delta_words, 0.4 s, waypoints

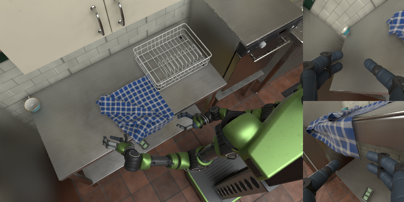R 143 1524 536, -98 17 12, 15 18 97, 46, tips 0 -32 146, 12 30 147, -12 31 147. L -260 1283 353, -81 31 50, 54 73 42, 37, tips 0 27 146, 12 -26 147, -12 -26 146. Camera 2360, -2 91 41, 100 3 0

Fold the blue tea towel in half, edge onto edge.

R left 6 down 9 away 27 tipaway 10 ccw 3 tipleft 4 open 1t500501500i500500500m500500500 L down 1 near 1 open 1t500500500i500500500m500500500
